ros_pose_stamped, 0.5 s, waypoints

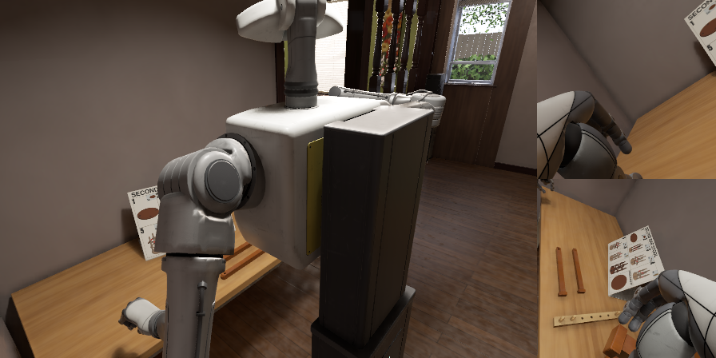R 422 -592 999, 3 -4 -100, 68 74 -1, 44, tips 14 20 134, 24 81 136, 7 80 135, -11 81 132. L 424 285 703, 56 15 -82, -79 -21 -58, 13, tips 15 -30 134, 17 -72 135, 7 -47 80, -11 -43 71. Base. Camera -325 483 1411, 65 -66 -39, -73 -69 -4
right_pose: {position: {x: 0.4224, y: -0.5917, z: 0.9986}, orientation: {x: 0.364, y: 0.931, z: -0.013, w: 0.019}}
right_gripper: {position: 0.0441}
right_thumb: {thumb_x: 0.0136, thumb_y: 0.0204, thumb_z: 0.1340}
right_index: {index_x: 0.0245, index_y: 0.0808, index_z: 0.1358}
right_middle: {middle_x: 0.0068, middle_y: 0.0805, middle_z: 0.1355}
right_ring: {ring_x: -0.0114, ring_y: 0.0810, ring_z: 0.1315}
left_pose: {position: {x: 0.4235, y: 0.2854, z: 0.7031}, orientation: {x: -0.755, y: 0.582, z: -0.185, w: 0.240}}
left_gripper: {position: 0.0134}
left_thumb: {thumb_x: 0.0152, thumb_y: -0.0297, thumb_z: 0.1337}
left_index: {index_x: 0.0167, index_y: -0.0717, index_z: 0.1350}
left_middle: {middle_x: 0.0070, middle_y: -0.0468, middle_z: 0.0799}
left_ring: {ring_x: -0.0110, ring_y: -0.0435, ring_z: 0.0710}
base: {forward: 0.0000, left: 0.0000, turn_left: 0.000}

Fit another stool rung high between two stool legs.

right_pose: {position: {x: 0.3657, y: -0.5748, z: 0.9885}, orientation: {x: 0.367, y: 0.930, z: -0.012, w: 0.026}}
right_gripper: {position: 0.0443}
right_thumb: {thumb_x: 0.0132, thumb_y: 0.0202, thumb_z: 0.1341}
right_index: {index_x: 0.0246, index_y: 0.0805, index_z: 0.1357}
right_middle: {middle_x: 0.0067, middle_y: 0.0806, middle_z: 0.1355}
right_ring: {ring_x: -0.0114, ring_y: 0.0811, ring_z: 0.1315}
left_pose: {position: {x: 0.4232, y: 0.2852, z: 0.7034}, orientation: {x: -0.755, y: 0.582, z: -0.184, w: 0.239}}
left_thumb: {thumb_x: 0.0151, thumb_y: -0.0292, thumb_z: 0.1336}
left_index: {index_x: 0.0166, index_y: -0.0714, index_z: 0.1350}
left_middle: {middle_x: 0.0067, middle_y: -0.0470, middle_z: 0.0798}
left_ring: {ring_x: -0.0110, ring_y: -0.0435, ring_z: 0.0704}
